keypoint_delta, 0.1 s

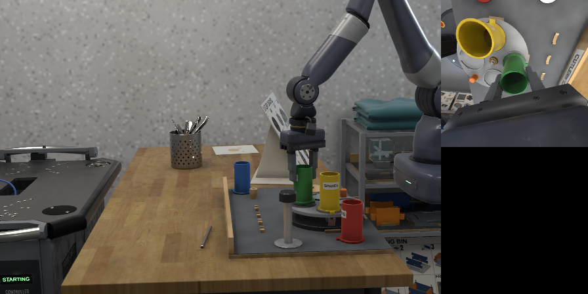R 205 398 1661, 0 100 0, -91 0 -41, 49. Base. Camera 534, -1 19 98, 100 3 0

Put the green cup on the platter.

R500503500495499497506499501
